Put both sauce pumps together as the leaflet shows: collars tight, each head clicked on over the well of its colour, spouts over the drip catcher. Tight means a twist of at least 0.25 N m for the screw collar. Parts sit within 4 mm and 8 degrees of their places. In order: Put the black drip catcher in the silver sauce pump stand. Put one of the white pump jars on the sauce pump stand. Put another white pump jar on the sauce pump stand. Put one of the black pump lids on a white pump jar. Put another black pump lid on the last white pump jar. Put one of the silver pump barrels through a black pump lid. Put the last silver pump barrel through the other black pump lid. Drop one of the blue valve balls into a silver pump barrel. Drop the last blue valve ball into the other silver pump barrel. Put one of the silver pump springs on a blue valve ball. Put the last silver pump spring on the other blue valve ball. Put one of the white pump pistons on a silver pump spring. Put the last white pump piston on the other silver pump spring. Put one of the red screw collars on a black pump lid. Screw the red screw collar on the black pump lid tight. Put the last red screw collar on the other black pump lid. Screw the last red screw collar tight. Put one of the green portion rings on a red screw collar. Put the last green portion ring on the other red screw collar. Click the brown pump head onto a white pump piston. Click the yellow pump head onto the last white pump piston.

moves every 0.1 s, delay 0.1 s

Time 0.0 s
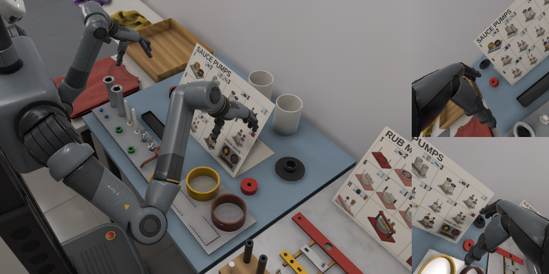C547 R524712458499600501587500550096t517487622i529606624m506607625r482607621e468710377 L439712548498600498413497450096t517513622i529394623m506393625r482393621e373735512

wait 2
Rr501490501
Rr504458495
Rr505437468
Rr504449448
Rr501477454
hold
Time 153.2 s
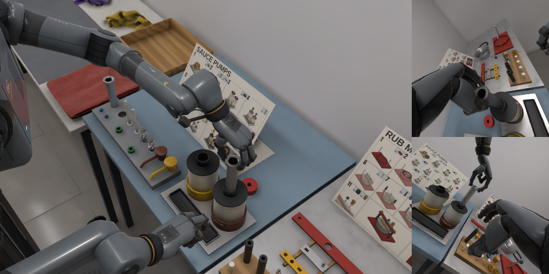C547 R493710367528593525571462559070t517503624i527590625m506590625r487540567e385659301 L522700419497600499414498551033t517479623i526429625m506430624r486457556e432659487

L499520500e498506500
L499523501
L500524501
L499523501
L499523500
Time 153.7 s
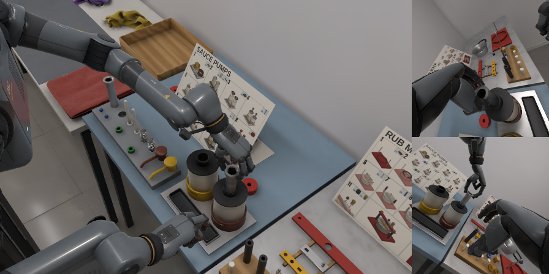C547 R493710367528593525571462559070t517503624i527590625m506590625r487540567e385659301 L522713419497600499414498550033t517479623i526429625m506430624r486457556e430663486

L499522500
L499521500
L500517501
L500512500
L499509499
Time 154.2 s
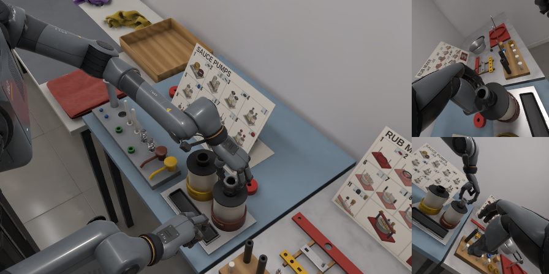C547 R493710367528593525571462559070t517503624i527590625m506590625r487540567e385659301 L522723419497600499414498551033t517479623i526429625m506430624r486457556e429666483

L499507500
L500506500
L500506500
L500505500
L500503501
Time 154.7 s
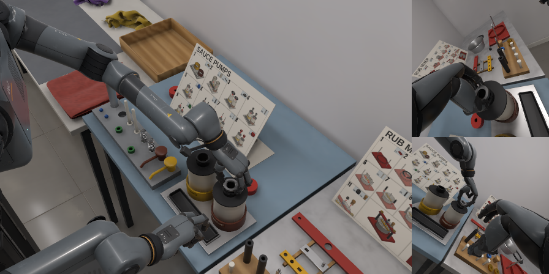C547 R493710367528593525571462559070t517503624i527590625m506590625r487540567e385659301 L522726419497600499414498550033t517479623i526429625m506430624r486457556e428667482

L499501500
L499500500
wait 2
L500500500t501487498i500507499m500506498
Lt500501500i500501500m500501500
Li500499500m500499500
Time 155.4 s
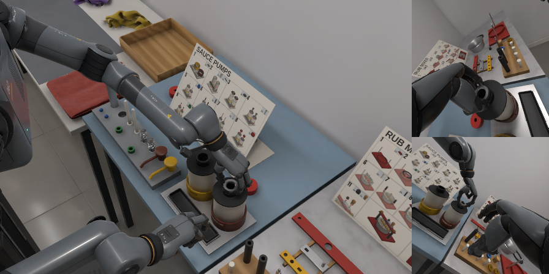C547 R493710367528593525571462559070t517503624i527590625m506590625r487540567e385659301 L522727419497600499414498550034t517479623i526429625m506429624r486457556e428667482

Lt500501500i500498500m500498500
Lt500501500i500497500m500498500
Lt500502500i500497500m500497500
Lt500508500i501492500m500491500r500501504
Lt500512500i501489500m500487500r500501505
Lt500509500m500490500r500501505
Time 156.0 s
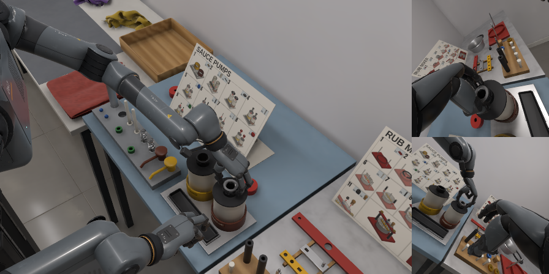C547 R493710367528593525571462559070t517503624i527590625m506590625r487540567e385659301 L522727419497600499414498550052t517488624i527419625m506419625r487458560e428667482

Lr500501505
Lr500501505
Li500499500r500501504
hold
hold
L500494500
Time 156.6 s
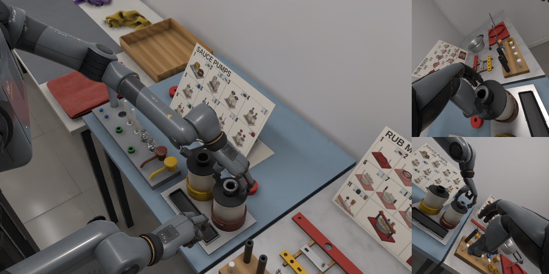C547 R493710367528593525571462559070t517503624i527590625m506590625r487540567e385659301 L522727419497600499414498550062t517493624i527414625m506414624r487460566e428667482

L500487500
L500484500
L500484501
L500484502
L500486501
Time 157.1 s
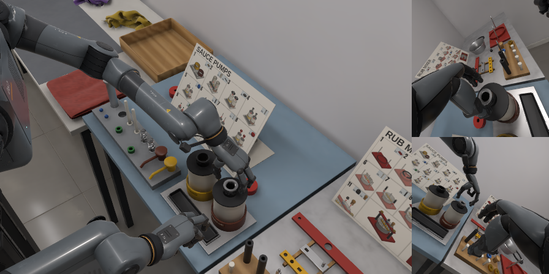C547 R493710367528593525571462559070t517503624i527590625m506590625r487540567e385659301 L522721419497600499414498550062t517493624i527414625m506414624r487460566e429666484

L500492500
hold
L500499500
Le501497502
hold
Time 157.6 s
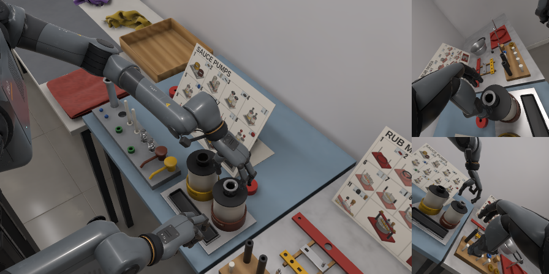C547 R493710367528593525571462559070t517503624i527590625m506590625r487540567e385659301 L522717419497600499414498550062t517493624i527414625m506414624r487460566e430665485

hold
L495499508
L488497516t500499500
L481494526
L475493533
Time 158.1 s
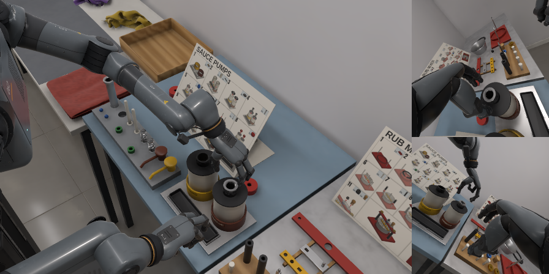C547 R494710367528593525571462559070t517503624i527590625m506590625r487540567e385659301 L520716422498600499414498550062t517493624i527414625m506414624r487460566e428665489

L473492536
L474492536
L474492536i500501500
L475493536e474496534
L474494535
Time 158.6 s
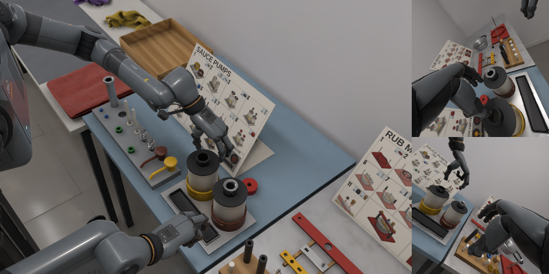C547 R493710367528593525571462559070t517503624i527590625m506590625r487540567e385659301 L506712441498600499414499550061t517492624i527414625m506414624r487460566e415668508

L473495535t500499500i500499500
L472497535500499501500i500500499m500501500
L471498535500498501500i500500499
L471499534500497500500i500501500
L472500534500496500500
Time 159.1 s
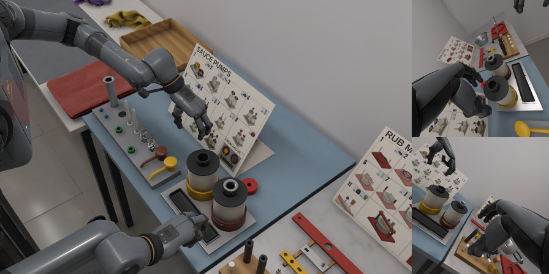C547 R493710367528593525571462559070t517503624i527590625m506590625r487540567e385659301 L490710461498600499413499549060t517491624i527415624m506415625r487460566e394665526

L471502534500496501500
L470502534500497501500
L470502533500497501500
L471502533500496501500
L471502533501496501500e464475514
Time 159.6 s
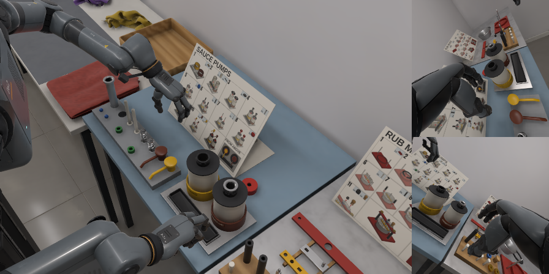C547 R493710367528593525571462559070t517503624i527590625m506590625r487540567e385659301 L474710479498600499409498542060t517491624i527415625m506415625r487460566e373658536

L470502532501497500500
L470502533500497500500
L470502534500496501500
L471502534500496501500
L471504533500497501500
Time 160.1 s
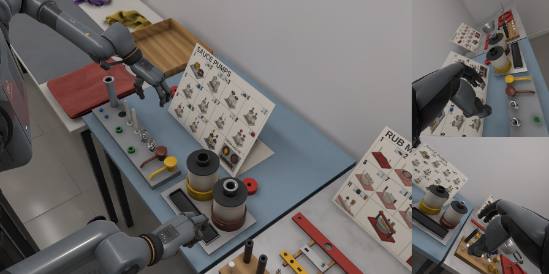C547 R493710367528593525571462559070t517503624i527590625m506590625r487540567e385659301 L458711497498600499407498536060t517491624i527415625m506415625r487460566e354640540

L471503532500497500500
L470502533501496500500
L469502532501496501500
L470502531500497501500
L475501528500497500500
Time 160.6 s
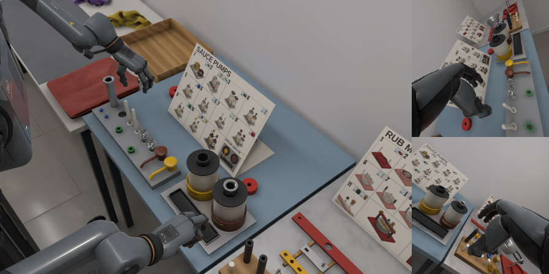C547 R493710367528593525571462559070t517503624i527590625m506590625r487540567e385659301 L442712515498600500405498530060t517491624i527415625m506415625r487460566e346614538

L480501524500497500500
L481501521500498500500
L482501519500498501500
L484501517500498500500e493493496
L485502516500498500500
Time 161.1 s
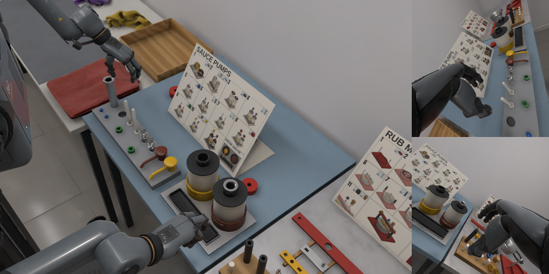C547 R493710367528593525571462559070t517503624i527590625m506590625r487540567e385659301 L431713527497600500403497526060t517491624i527416625m506415625r487460566e346601534

L485502516500498500500
L481505519501497500500e492497496
L478506525501497500500
L478507524500498500500
L482509517500498501500
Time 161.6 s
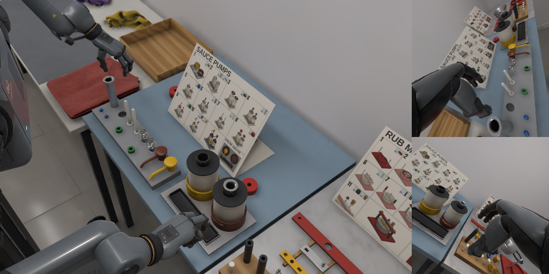C547 R493710367528593525571462559070t517503624i527590625m506590625r487540567e385659301 L422715538498600500402498522060t517491624i527416625m506415625r487460566e343599532

L489508510
L491508507
L492508506
L493509505
L494510505
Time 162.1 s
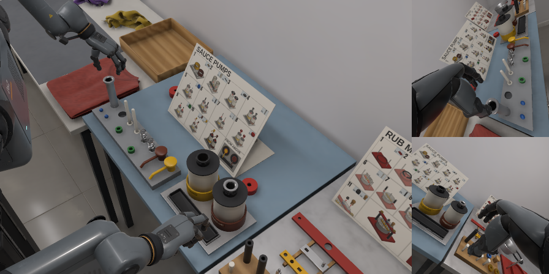C547 R493710367528593525571462559070t517503624i527590625m506590625r487540567e385659301 L416719543497600500402497520060t517491624i527416625m506415625r487460566e343600533

L494511505
L495509505
L496507505
L497505502
hold
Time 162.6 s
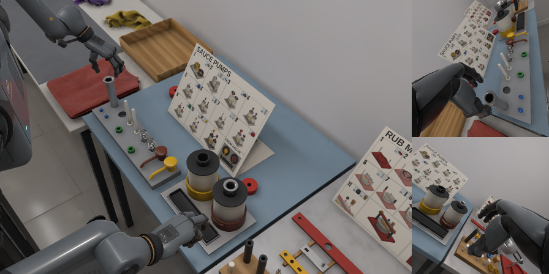C547 R493710367528593525571462559070t517503624i527590625m506590625r487540567e385659301 L413724545497600500402497521060t517491624i527416625m506415625r487460566e344603534

hold
hold
L500502501
L500506501
L499510500
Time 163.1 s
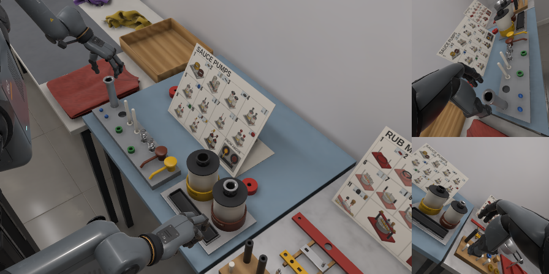C547 R493710367528593525571462559070t517503624i527590625m506590625r487540567e385659301 L413725546497600500402497521060t517491624i527416625m506415625r487460566e344604535

L499512499
L500513499
L500512500
L500510500
L500507500
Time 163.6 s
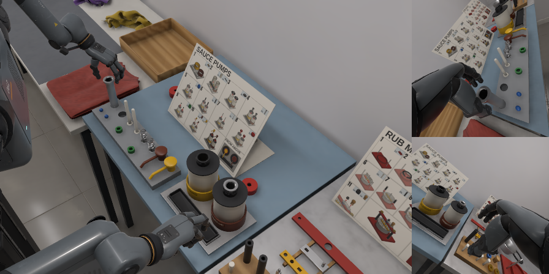C547 R493710367528593525571462559070t517503624i527590625m506590625r487540567e385659301 L413731545497600500402497521060t517491624i527416625m506415625r487460566e345608536

L500504500
hold
L500500500
hold
Lt500497500i500503500m500503500
Lt500495500i500505500m500505500
Lt500495500m500505500
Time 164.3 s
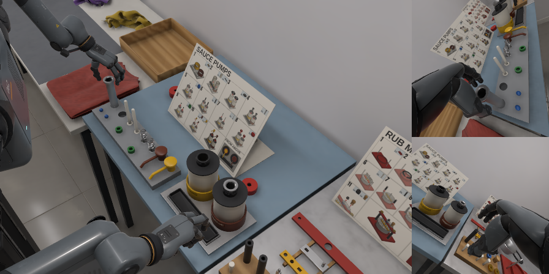C547 R493710367528593525571462559070t517503624i527590625m506590625r487540567e385659301 L413733545497600500402497520059t517491624i527416625m506416625r487460566e346610537

Lt500495500i500505500m500505500
Lt500496500i500505500m500505500
Lt500496500i500505500m500505500
Lt500496500i500505500m500505500
Lt500496500i500505500m500505500
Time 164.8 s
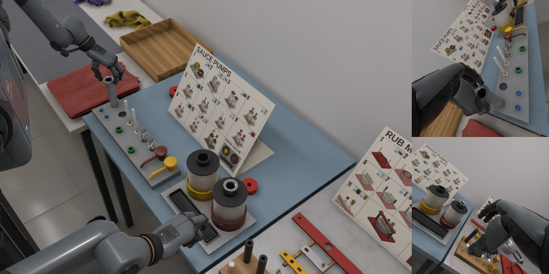C547 R493710367528593525571462559070t517503624i527590625m506590625r487540567e385659301 L413733545497600500402497520042t517483624i526425625m506425625r487460566e346610537

Lt500496500i500505500m500505500
Lt499500500i500501500m500505500
Lt500499500i500501500m500501500
Lt501489498i500505499m500504498r500500499
Lt502479496i499510498m500507497r500500497
hold
Li499511498m500509498r500500497
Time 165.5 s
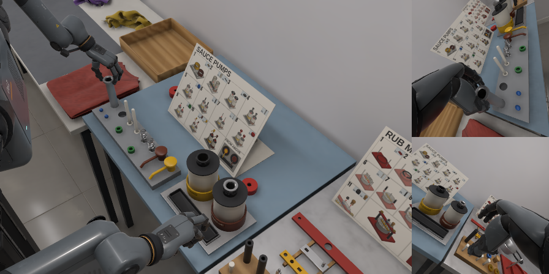C547 R493710367528593525571462559070t517503624i527590625m506590625r487540567e385659301 L413733545497600500402497520034t517480623i526428625m506429624r487460564e346610537

L500499500r500500497
L500497500t501481495m500510497
L500494500r500500497
L500490500t502480495i499511497
L500487499r500499497
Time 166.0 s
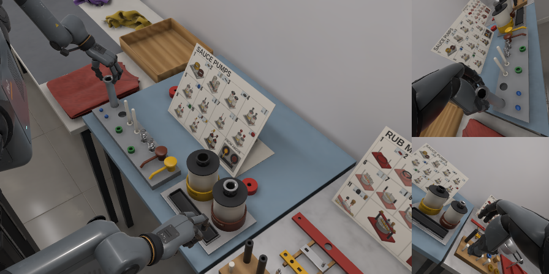C547 R493710367528593525571462559070t517503624i527590625m506590625r487540567e385659301 L413731546497600500402497520034t516480623i526429625m506430625r487460560e345608536

L500486500
L500486500t502478495i499512497r500499498
L500486500t503476494i499513497m500511496r500499499
L500487499t503474493i499514497m500512496r500499499
L500489500r500499499
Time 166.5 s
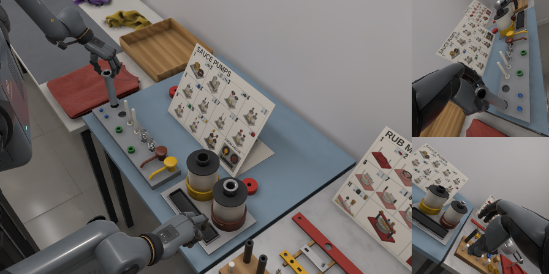C547 R493710367528593525571462559070t517503624i527590625m506590625r487540567e385659301 L413724546497600500402497520034t517480623i526429625m506430624r487458557e344602534

L500493499
L500496500
L500498500
hold
hold
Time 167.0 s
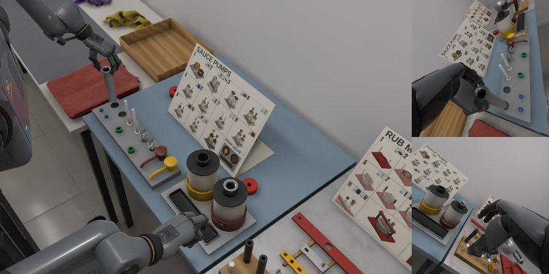C547 R493710367528593525571462559070t517503624i527590625m506590625r487540567e385659301 L413721546497600500402497520033t517479623i526429625m506430625r486457556e343601533

L508495500500501500500
L518490501
L529484503500502500500
L536480505500502500500
L539478502499503500500
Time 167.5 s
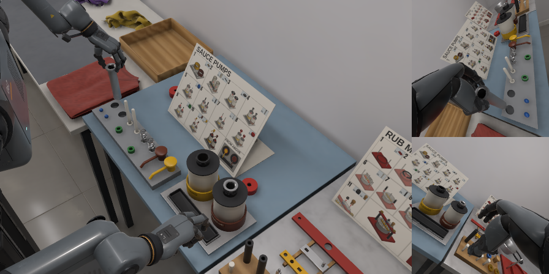C547 R493710367528593525571462559070t517503624i527590625m506590625r487540567e385659301 L422716546497600500403497523033t517479623i526429625m506430625r486457556e345602535

L538478496499503500500
L535478490500503500500
L533478483500503499500
L528480476500503500500
L525481471499503500500
